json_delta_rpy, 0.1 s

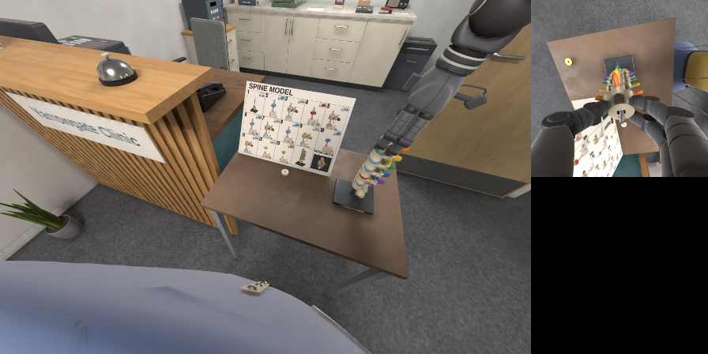R 599 -106 270, 2 12 -99, -99 14 0, 31, tips 0 -27 176, 15 25 178, -15 26 178. Base. Camera 124 28 575, 57 27 -78, 43 -90 0

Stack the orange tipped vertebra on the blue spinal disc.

{"arm": {"grip": 0.51, "thumb": {"thumb_x": 0.0, "thumb_y": -30.1, "thumb_z": 4.0}, "index": {"index_x": 0.0, "index_y": 25.1, "index_z": 3.1}, "middle": {"middle_x": 0.0, "middle_y": 24.1, "middle_z": 3.0}}}
